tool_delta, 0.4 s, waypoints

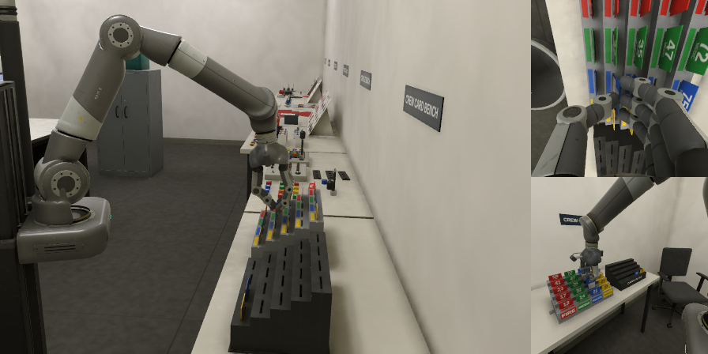R 41 420 1305, 18 98 -2, 98 -18 -8, 0, tips 0 -12 176, 30 8 178, 0 8 178, -30 8 178. Base. Camera 567, 1 26 97, 100 -2 0

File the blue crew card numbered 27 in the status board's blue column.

R500492526478500500500t500512495i500494498m500494498r500496499 B500500500
